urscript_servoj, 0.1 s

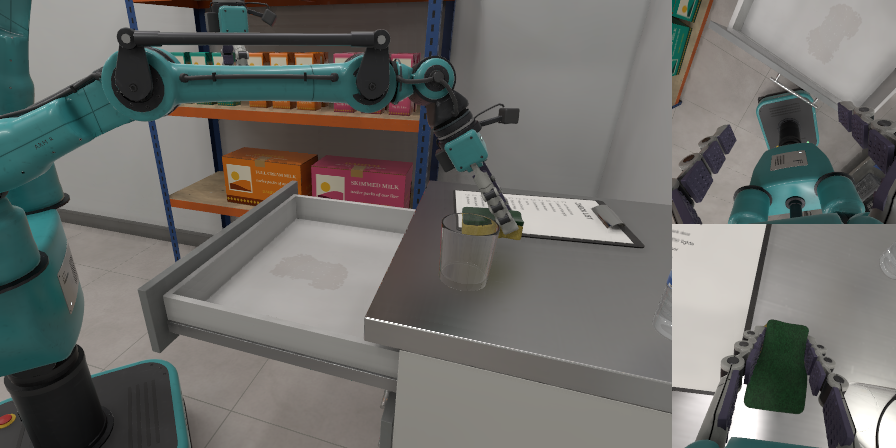R joints 20 66 90 -14 58 24, 845 -534 930, 42 -37 -83, -65 -76 0, 46. L joints -27 19 87 0 90 27, 517 -70 1098, 0 0 -100, 0 -100 0, 116. Torso joints 55. Camera 318 -989 1206, 39 82 -42, 90 -43 0
servoj([0.3540, 1.1485, 1.5760, -0.2368, 1.0121, 0.4252]) # right
rq_move(154) # right
servoj([-0.4726, 0.3309, 1.5109, -0.0016, 1.5681, 0.4725]) # left
rq_move(0) # left
set_torso([0.055])

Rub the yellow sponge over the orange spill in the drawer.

servoj([0.3708, 1.2176, 1.5974, -0.2620, 1.0029, 0.4578]) # right
rq_move(156) # right
servoj([-0.4719, 0.3291, 1.5107, -0.0010, 1.5689, 0.4718]) # left
